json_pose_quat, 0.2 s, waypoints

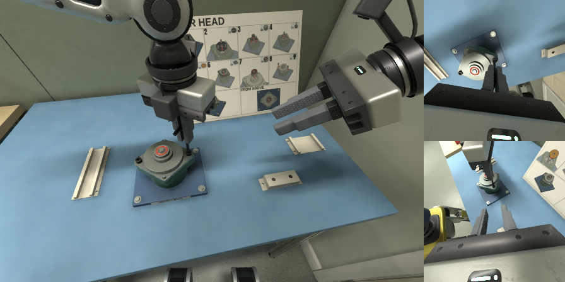R 329 -117 205, 12 76 -64, 99 -16 0, 30. L 355 51 141, 0 0 -100, -41 -91 0, 5. Base. Camera 119 -1 391, 66 0 -75, -1 -100 0
{"right": {"position": [0.329, -0.117, 0.205], "rotation": [0.275, -0.690, -0.588, -0.321], "gripper": 0.030}, "left": {"position": [0.355, 0.051, 0.141], "rotation": [0.002, 0.978, -0.210, 0.000], "gripper": 0.005}, "base": [0.000, 0.000, 0.000]}

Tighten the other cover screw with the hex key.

{"right": {"position": [0.329, -0.117, 0.206], "rotation": [0.275, -0.689, -0.589, -0.320]}, "left": {"position": [0.354, 0.052, 0.141], "rotation": [0.002, 0.907, -0.421, 0.000], "gripper": 0.000}}
